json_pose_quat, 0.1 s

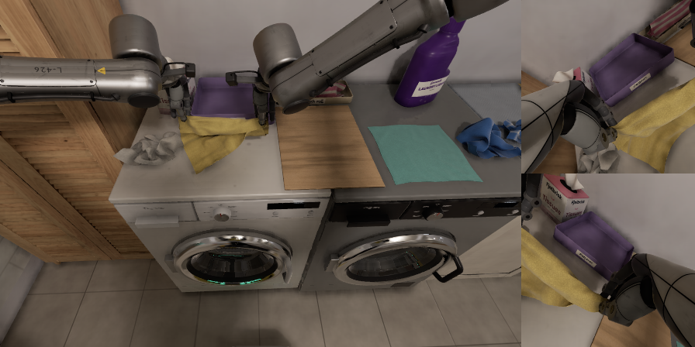R 677 -3 141, -6 -1 -100, 99 10 -6, 0, tips 18 45 133, 25 60 135, 6 58 134, -11 55 131. L 678 202 151, -8 0 -100, -100 -1 8, 0, tips 18 -45 132, 24 -61 134, 6 -61 134, -11 -58 132. Base. Head 0 49. Camera 135 1 548, 66 0 -76, 0 -100 0
{"right": {"position": [0.677, -0.003, 0.141], "rotation": [0.021, -0.670, -0.742, 0.022], "gripper": 0.000, "thumb": [0.018, 0.045, 0.133], "index": [0.025, 0.060, 0.135], "middle": [0.006, 0.058, 0.134], "ring": [-0.011, 0.055, 0.131]}, "left": {"position": [0.678, 0.202, 0.151], "rotation": [0.026, 0.709, -0.704, -0.029], "gripper": 0.000, "thumb": [0.018, -0.045, 0.132], "index": [0.024, -0.061, 0.134], "middle": [0.006, -0.061, 0.134], "ring": [-0.011, -0.058, 0.132]}, "base": [0.000, 0.000, 0.000], "head": [0.000, 0.851]}

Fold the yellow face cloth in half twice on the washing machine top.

{"right": {"position": [0.686, -0.004, 0.129], "rotation": [0.011, -0.657, -0.754, 0.014], "thumb": [0.019, 0.060, 0.127], "index": [0.023, 0.049, 0.131], "middle": [0.006, 0.054, 0.132], "ring": [-0.011, 0.056, 0.131]}, "left": {"position": [0.686, 0.201, 0.143], "rotation": [0.023, 0.709, -0.704, -0.026], "thumb": [0.019, -0.057, 0.127], "index": [0.023, -0.052, 0.131], "middle": [0.006, -0.059, 0.133], "ring": [-0.011, -0.059, 0.132]}}
